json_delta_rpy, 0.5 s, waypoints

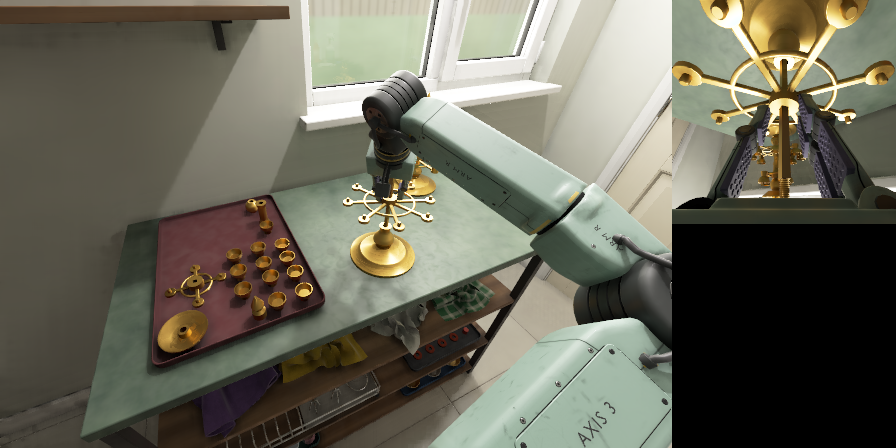R 774 -127 195, 47 -16 -87, 34 94 1, 31. Base. Camera 242 -1 521, 79 -1 -62, -1 -100 0

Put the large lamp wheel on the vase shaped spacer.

{"arm": {"position": {"x": 0.9, "y": -0.2, "z": -61.3}, "rotation": {"roll": 0.1, "pitch": -0.1, "yaw": 0.0}, "grip": 0.18}, "base": {"forward": 0.1, "left": 0.1, "turn_left": 0.0}}
